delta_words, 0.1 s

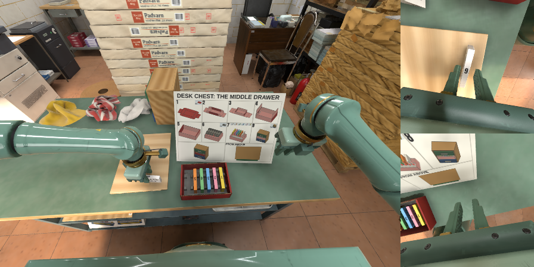R 279 424 273, -2 98 17, 100 1 1, 20. L -199 526 233, 0 100 -1, -6 -1 -100, 27. Base. Head -2 50. Camera 589, 0 77 64, 100 0 0

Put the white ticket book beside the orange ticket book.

R right 0 L down 14 tipaway 0 B500500500
